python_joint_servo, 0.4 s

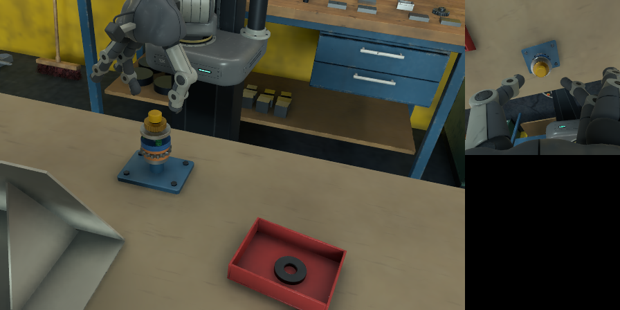R joints -26 10 -10 104 -20 78 96, 523 138 184, 0 0 -100, -22 -98 0, 72, tips 0 -48 176, 30 115 165, 0 47 178, -30 115 165. Torso joints 705. Camera 1144 482 565, -77 -23 -59, -34 94 8
arm.servo_j([-0.447, 0.179, -0.174, 1.814, -0.352, 1.355, 1.669])
arm.gripper.move(0.072)
arm.move_thumb(0.000, -0.048, 0.176)
arm.move_index(0.030, 0.115, 0.165)
arm.move_middle(0.000, 0.047, 0.178)
arm.move_ring(-0.030, 0.115, 0.165)
torso.move(0.705)

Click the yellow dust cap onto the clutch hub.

arm.servo_j([-0.456, 0.052, -0.171, 1.826, -0.430, 1.502, 1.634])
arm.gripper.move(0.089)
arm.move_thumb(0.000, -0.057, 0.175)
arm.move_index(0.030, 0.125, 0.158)
arm.move_middle(0.000, 0.056, 0.177)
arm.move_ring(-0.030, 0.125, 0.157)
